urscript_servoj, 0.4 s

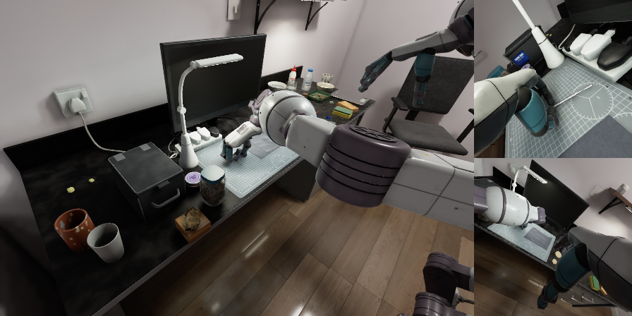R joints 153 28 -77 121 -97 101 -89, 599 47 329, 0 0 -100, 100 0 0, 119, tips 21 -14 152, 30 130 154, 6 130 155. L joints 134 31 -107 70 66 -95 118, 948 297 1, 0 0 -100, -20 -98 0, 0, tips 24 -46 133, 28 -68 135, 9 -55 91. Torso joints 222. Camera 498 785 530, 53 -59 -61, -71 -70 6
servoj([2.6639, 0.4959, -1.3511, 2.1205, -1.6945, 1.7679, -1.5522]) # right
rq_move(0) # right
set_thumb([0.021, -0.014, 0.152]) # right
set_index([0.030, 0.130, 0.154]) # right
set_middle([0.006, 0.130, 0.155]) # right
servoj([2.3313, 0.5369, -1.8615, 1.2282, 1.1485, -1.6645, 2.0665]) # left
rq_move(255) # left
set_thumb([0.024, -0.046, 0.133]) # left
set_index([0.028, -0.068, 0.135]) # left
set_middle([0.009, -0.055, 0.091]) # left
set_torso([0.222])

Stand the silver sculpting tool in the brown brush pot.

servoj([2.3365, 0.5388, -1.8579, 1.2314, 1.1497, -1.6711, 2.0631]) # left
set_thumb([0.025, -0.048, 0.132]) # left
set_index([0.028, -0.065, 0.134]) # left
set_middle([0.009, -0.054, 0.085]) # left
